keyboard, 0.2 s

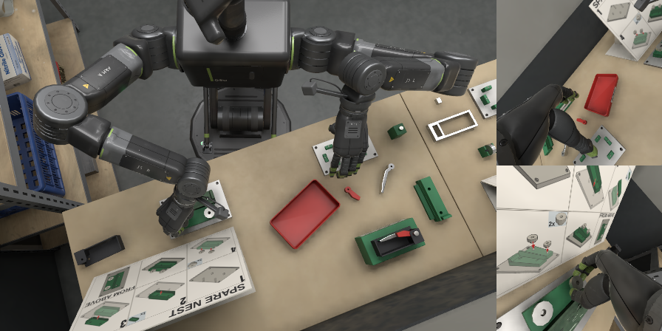R -181 954 65, 0 100 0, -66 0 -75, 21, tips 15 28 124, 24 65 125, 6 64 125, -10 43 56, -22 42 51. L 212 805 230, 0 100 0, 0 0 100, 96, tips 15 12 123, 21 -106 124, 4 -106 125, -13 -107 122, -28 -104 102. Base. Camera 1009, 0 97 23, 100 0 0

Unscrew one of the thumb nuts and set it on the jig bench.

R> q16 x15 middle 0 -1 -1
